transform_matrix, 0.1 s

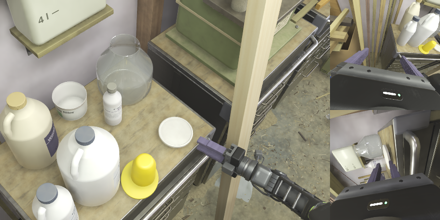R -16 -625 43, 79 -59 -17, -14 10 -99, 28. L 375 0 228, 42 -70 -57, -84 -54 3, 110. Camera 226 -75 1064, -10 -55 -83, -99 4 10
right matrix: -0.601 -0.137 0.787 -0.016 -0.799 0.103 -0.592 -0.625 0.000 -0.985 -0.171 0.043; gripper: 0.028
left matrix: 0.328 -0.844 0.425 0.375 -0.470 -0.536 -0.702 0.000 0.819 0.030 -0.572 0.228; gripper: 0.110

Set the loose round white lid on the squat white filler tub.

right matrix: -0.602 -0.137 0.787 -0.004 -0.798 0.104 -0.593 -0.635 0.000 -0.985 -0.172 0.031
left matrix: 0.329 -0.844 0.424 0.374 -0.470 -0.536 -0.702 -0.001 0.819 0.031 -0.573 0.228
